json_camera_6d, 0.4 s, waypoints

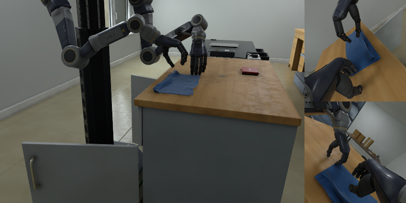R 106 -165 1097, 30 89 34, 95 -29 -9, 26, tips 15 26 125, 21 68 126, 4 67 126, -12 68 121, -28 70 109. L 197 -146 1221, -1 93 38, 14 -37 92, 42, tips 15 -18 124, 22 -75 125, 4 -75 125, -12 -77 122, -28 -79 110. Camera 1151, 1 -94 -35
{"right": {"position": [0.106, -0.165, 1.097], "rotation": [-0.016, -0.348, 0.937, 0.953, -0.289, -0.091], "gripper": 0.026, "thumb": [0.015, 0.026, 0.125], "index": [0.021, 0.068, 0.126], "middle": [0.004, 0.067, 0.126], "ring": [-0.012, 0.068, 0.121], "little": [-0.028, 0.070, 0.109]}, "left": {"position": [0.197, -0.146, 1.221], "rotation": [-0.990, -0.057, 0.126, 0.138, -0.375, 0.917], "gripper": 0.042, "thumb": [0.015, -0.018, 0.124], "index": [0.022, -0.075, 0.125], "middle": [0.004, -0.075, 0.125], "ring": [-0.012, -0.077, 0.122], "little": [-0.028, -0.079, 0.110]}}

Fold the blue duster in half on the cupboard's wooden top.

{"right": {"position": [0.134, -0.175, 1.145], "rotation": [-0.042, -0.348, 0.937, 0.953, -0.296, -0.067], "gripper": 0.027, "thumb": [0.015, 0.026, 0.125], "index": [0.021, 0.069, 0.126], "middle": [0.004, 0.067, 0.126], "ring": [-0.012, 0.068, 0.121], "little": [-0.028, 0.069, 0.109]}, "left": {"position": [0.211, -0.142, 1.217], "rotation": [-0.984, -0.073, 0.163, 0.179, -0.383, 0.906], "gripper": 0.044, "thumb": [0.015, -0.018, 0.124], "index": [0.021, -0.077, 0.126], "middle": [0.004, -0.076, 0.126], "ring": [-0.012, -0.077, 0.122], "little": [-0.028, -0.079, 0.110]}}
